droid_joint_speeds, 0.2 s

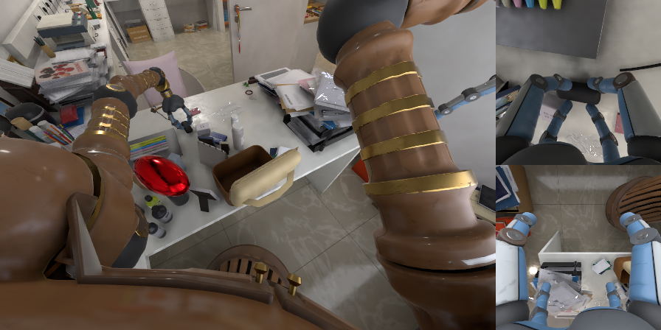R joints -34 111 69 108 63 101 9, 550 -433 475, 0 0 -100, 0 100 0, 195, tips 0 -110 179, 109 0 179, 0 109 179, -109 0 179. L joints 46 86 -120 30 128 -82 -109, 754 625 37, -10 -28 -96, -6 96 -27, 49, tips 0 38 178, 32 2 177, 0 -31 175, -41 -4 179. Torso joints 255. Camera 106 23 738, 54 16 -82, 28 -96 0

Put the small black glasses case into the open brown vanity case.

[0.00, 0.00, 0.00, 0.00, 0.00, 0.00, 0.00, 0.00, 0.000, 0.000, 0.000, 0.000, 0.000, 0.000, 0.000, 0.000, 0.000, 0.000, 0.000, 0.000, 0.03, 0.05, 0.02, 0.07, -0.01, -0.01, 0.04, 0.83, 0.000, 0.013, 0.005, 0.023, -0.003, 0.009, -0.005, -0.029, 0.009, -0.020, 0.007, 0.006, 0.001]
